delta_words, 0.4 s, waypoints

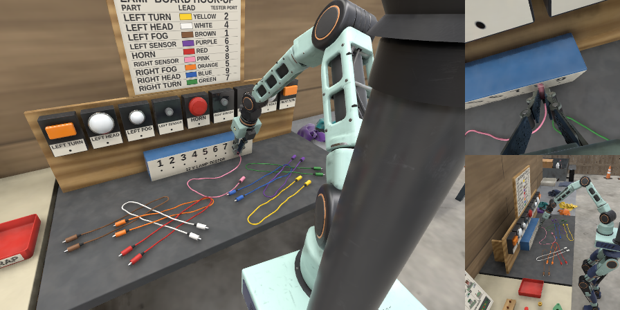R 17 499 872, -20 90 39, 89 0 46, 12. Base. Camera 558, -1 52 86, 100 1 0

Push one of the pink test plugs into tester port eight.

R right 1 up 1 near 1 tipaway 0 open 14 B500500500
